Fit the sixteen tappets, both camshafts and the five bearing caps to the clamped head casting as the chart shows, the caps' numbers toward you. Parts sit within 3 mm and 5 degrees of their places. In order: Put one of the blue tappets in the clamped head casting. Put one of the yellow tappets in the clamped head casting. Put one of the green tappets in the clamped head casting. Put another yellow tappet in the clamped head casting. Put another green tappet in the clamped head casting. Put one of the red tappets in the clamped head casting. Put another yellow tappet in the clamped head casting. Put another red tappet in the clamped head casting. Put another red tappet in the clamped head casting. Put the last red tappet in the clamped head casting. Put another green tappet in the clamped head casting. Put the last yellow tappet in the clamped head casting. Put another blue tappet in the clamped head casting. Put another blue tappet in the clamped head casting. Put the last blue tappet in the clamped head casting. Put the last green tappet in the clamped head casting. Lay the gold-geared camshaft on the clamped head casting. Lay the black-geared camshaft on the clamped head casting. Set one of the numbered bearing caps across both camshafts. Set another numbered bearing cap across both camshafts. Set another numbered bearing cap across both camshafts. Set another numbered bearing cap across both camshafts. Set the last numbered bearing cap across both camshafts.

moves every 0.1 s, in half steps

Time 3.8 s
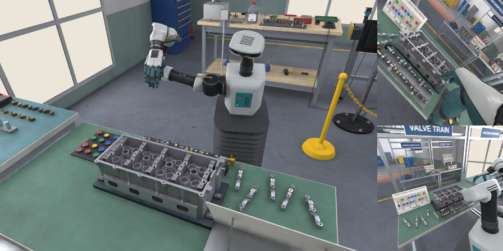C535 R461627532500600500483500401096t515488623i521606624m504606625r487607622l472604602e450643602

R504492501
R504490501e499500496
R503480503e496496493
R505468504e493486488
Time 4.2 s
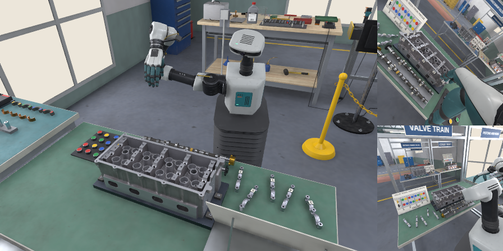C535 R461625533500600500483500401096t515488623i521606624m504606625r487607622l472604602e450642602

R505458504498500501500e492476485
R506448502e498462499
R504442501e507440525
R504432501e547372597
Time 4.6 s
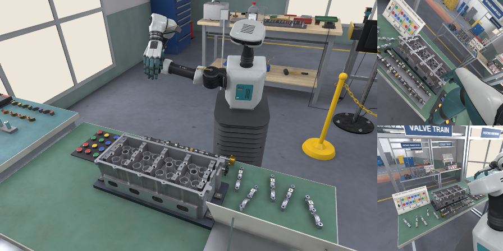C535 R461616533500600499484499401096t515488623i521606624m504606625r487607622l472604602e450633604

R506438500e540388580
R506442502e521418537
R504454495e494460498
R500454494e498454506
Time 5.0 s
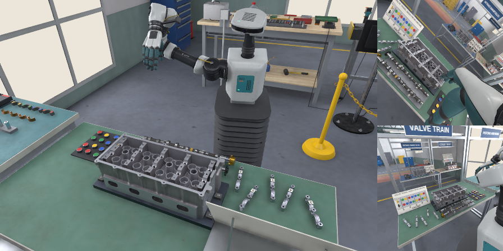C535 R462605534500600499483499401096t515488623i521606624m504606625r487607622l472604602e457613616

R504454495e495458503
R504452499e498452506
R506454500e497456503
R504452499e504448509
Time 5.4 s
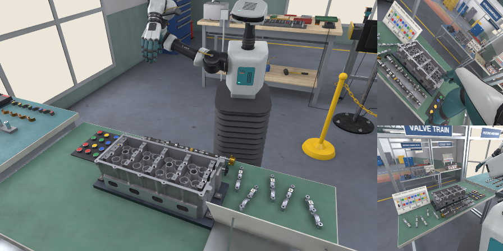C535 R462597534500600499483499401096t515488623i521606624m504606625r487607622l472604602e458601619

R503454497e500452506
R503456497e496460501
R503456497e499456504
R503456497e499456504
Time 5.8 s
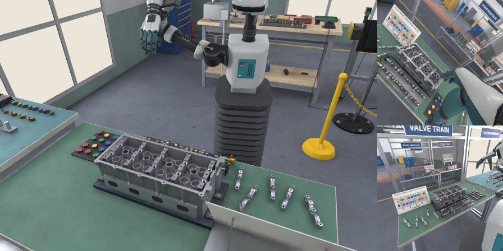C535 R462588533500600499483499401096t515488623i521606624m504606625r487607622l472604602e459590621

R503456497e499454502
R504456495500500500500e498458501
R504456495e499454502
R503456497e499456502
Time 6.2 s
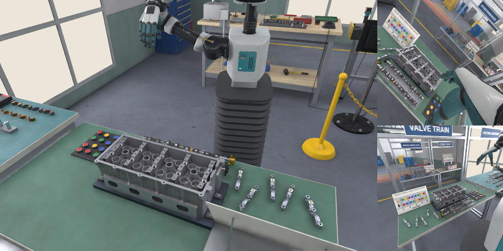C535 R462580533500600499483499401096t515488623i521606624m504606625r487607622l472604602e461578623

R503458497e496462499
R504460495e494462498
R504462495e493466496
R502466494502500501500e484480489
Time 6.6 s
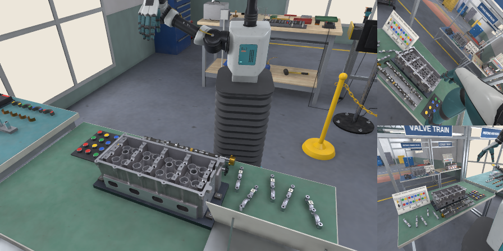C535 R462572533500600500483499401096t515488623i521606624m504606625r487607622l472604602e462569625

R504476495e471506477
R504486495e476512481
Re490510491
hold
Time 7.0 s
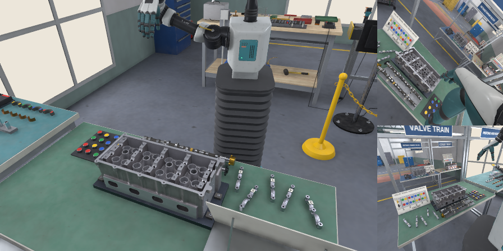C535 R462571532500600500483500401096t515488623i521606624m504606625r487607622l472604602e458568622

hold
hold
hold
hold
Ri498500500m500487500r500495501
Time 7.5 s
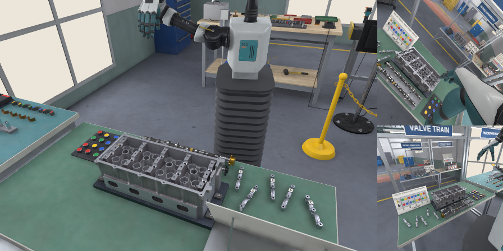C535 R462571533500600500483500401096t515488623i521606624m504606625r487607622l472604602e459568622

Ri496500500m500461491r500472499l501485506
Ri495500500m501444468r501440477l505454502
R503494497m502455454r502443452l507438477
Ri498500500m502479461r505469448l506455454
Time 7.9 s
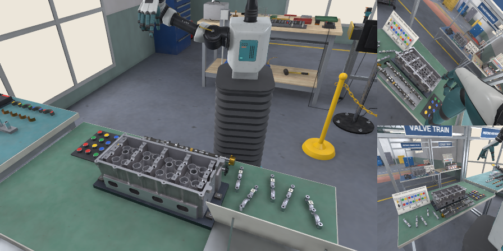C535 R462571533500600500483500401073t515488623i516604624m505548594r489546597l474555602e459568622

Rr502494470l504484459
Rr500500490l501499482
Rr500500498
Rr500500499l501500498 B500498499
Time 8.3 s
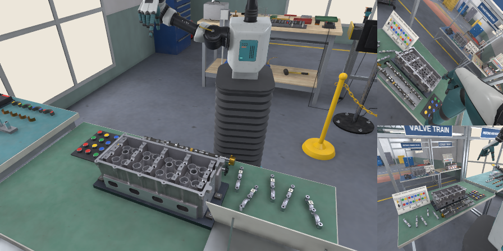C535 R461571533500600500483500401072t515488623i515606624m506543575r490540567l479538563e459568622

Rr500500499 B501492497
B502483494
Rl500500499 B503473490
B504465487
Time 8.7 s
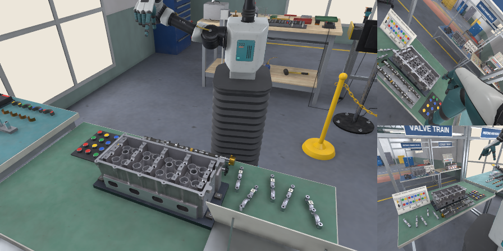C535 R455570535499600500481500402072t515488623i515606624m506543575r490540566l479539561e452569624

B504459485
B504456484
B504456484
B504459485
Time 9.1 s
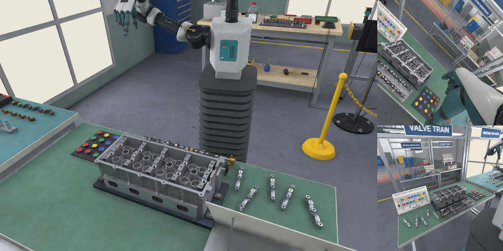C535 R432571542500600500477500403072t515488623i515606624m506543575r490540566l479539560e436568632

B503465487
R510494494500500500500 B503472490
B502481493
R508492494 B501491496
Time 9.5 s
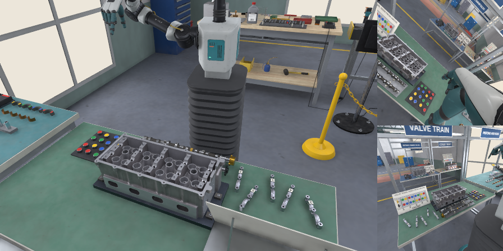C535 R418571548500600500474500404072t515488623i515606624m506543575r490540566l479539560e425567638

hold
hold
hold
hold
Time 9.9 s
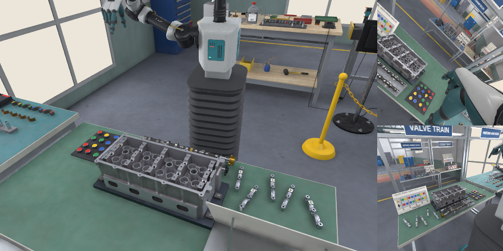C535 R419571548500600500473500404072t515488623i515606624m506543575r490540566l479539560e425568638

hold
hold
hold
hold
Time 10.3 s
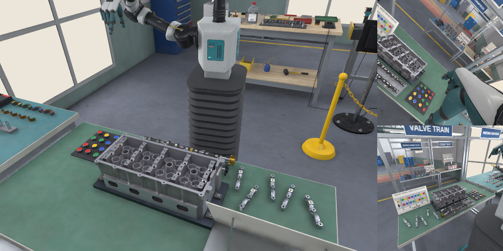C535 R418571548500600500474500404072t515488623i515606624m506543575r490540566l479539560e424568638

hold
R502496494
R497502489500502500500
R491510481502506499500
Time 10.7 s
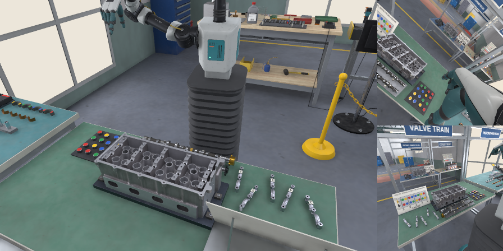C535 R418571548500600500473500404072t515488623i515606624m506543575r490540566l479539560e423569637

R485518471502510499500
R481526463504512499500
R477536456504514499500
R472546451504518499500
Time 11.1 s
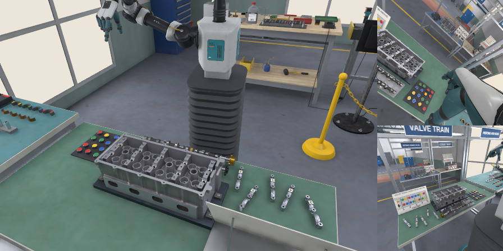C535 R413578542501600503465503406072t515488623i515606624m506543575r490540566l479539560e421569633

R468556445502522499500
R466566445504524499500
R466578445504526499500
R466588445504526501500
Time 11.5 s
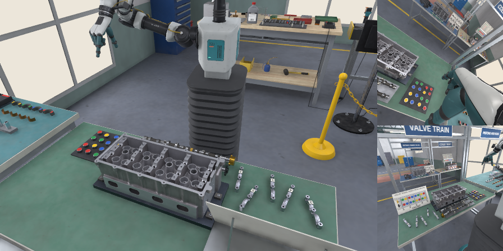C535 R406592531504600506450507414072t515488623i515606624m506543575r490540566l479539560e416575624

R469598448502526501500
R469606454501528502500
R474614461501528502500
R477616471499528502500
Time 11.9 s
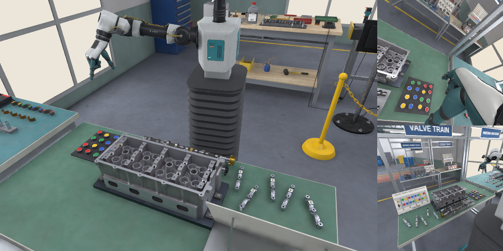C535 R399615522505600507434508425072t515488623i515606624m506543575r490540566l479539560e412586617

R483616479499528504500
R487618488499528504500
R490616499499526504500
R494610507497524503500
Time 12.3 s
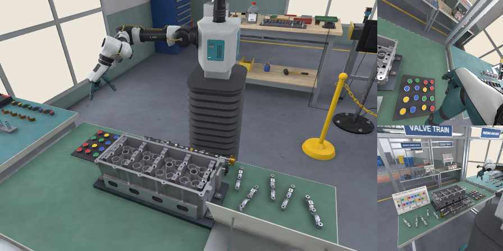C535 R395640520505600505421507440072t515488623i515606624m506543575r490540566l479539560e411599614

R498602514497522503500
R503594520496520505500
R504586524496518505500
R506574524497514503500
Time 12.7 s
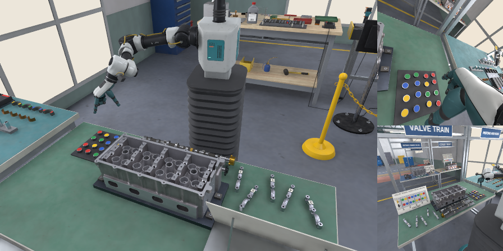C535 R394661524502600502412503452072t515488623i515606624m506543575r490540566l479539560e413611617

R507562525497512503500
R506550523499512504500
R507538521499510502500e510520515
R506528514499506502500
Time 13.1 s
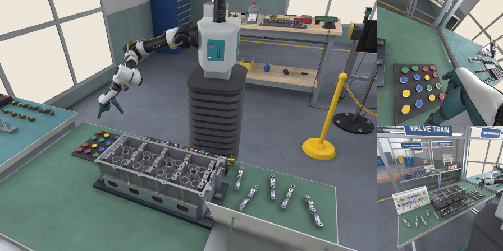C535 R395673529501600500409501460072t515488623i515606624m506543575r490540566l479539560e417620621

R504514507499502502500
R503506503
hold
hold
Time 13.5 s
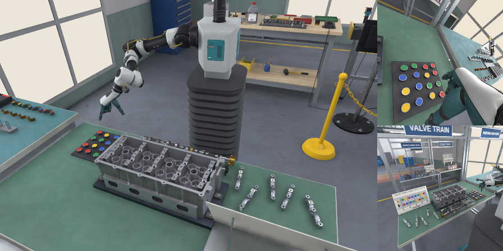C535 R396675530500600500408500460072t515488623i515606624m506543575r490540566l479539560e416619622

R502510499t500502501i500498501
R503526497t500512502i500489502
R504542495t500512501i500488501
R505562495t500512501i500490500
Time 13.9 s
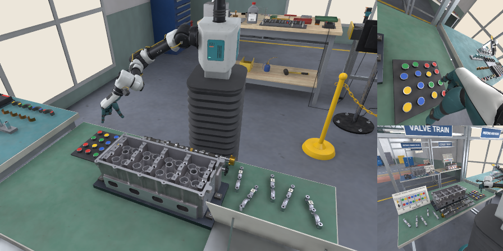C535 R396680530501600500408501460058t515496624i515595627m506543575r490540566l479539560e425638621

R505574497i500494499
R504580499i500491499
R502572499t500503498i500489500
R502560499t500507499i500489500
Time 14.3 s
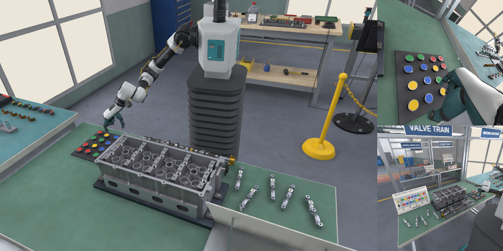C535 R396696530501600500408501460044t515504625i515583625m506543575r490540566l479539560e439656618

R502540499t500509499i500495500
R502518501t500511500i500495500
R500502500t500501500i500498500l500501499
Rt500510499i501486498m500500498r500500498l500501498
